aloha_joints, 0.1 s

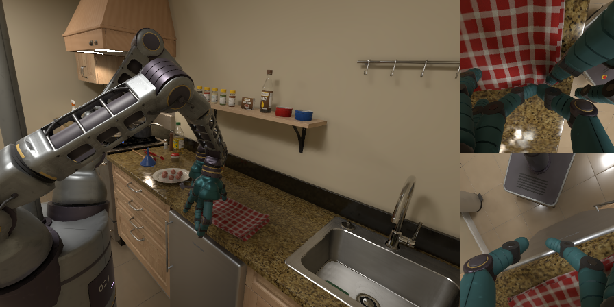R joints -39 64 14 89 -31 64 -36, 445 274 36, -14 -24 -96, -33 93 -18, 35, tips 0 -33 232, 37 164 207, 0 31 235, -37 171 200. L joints 27 17 -7 126 -31 29 41, 434 484 45, -1 0 -100, -68 -74 1, 0, tips 0 12 231, 37 -125 232, 0 -11 234, -37 -125 232. Torso joints 144. Camera 541 -620 669, 2 95 -31, 100 0 7
[0.465, 0.299, -0.124, 2.206, -0.545, 0.509, 0.710, 0.00, 0.000, 0.012, 0.231, 0.037, -0.125, 0.232, 0.000, -0.011, 0.234, -0.037, -0.125, 0.232, -0.676, 1.118, 0.236, 1.552, -0.533, 1.125, -0.633, 0.17, 0.000, -0.033, 0.232, 0.037, 0.164, 0.207, 0.000, 0.031, 0.235, -0.037, 0.171, 0.200, 0.144]

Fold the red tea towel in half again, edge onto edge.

[0.465, 0.299, -0.124, 2.206, -0.544, 0.509, 0.710, 0.00, 0.000, 0.004, 0.228, 0.037, -0.125, 0.232, 0.000, 0.003, 0.228, -0.037, -0.125, 0.232, -0.678, 1.120, 0.235, 1.550, -0.534, 1.129, -0.631, 0.18, 0.000, -0.033, 0.232, 0.037, 0.164, 0.207, 0.000, 0.031, 0.235, -0.037, 0.167, 0.203, 0.144]
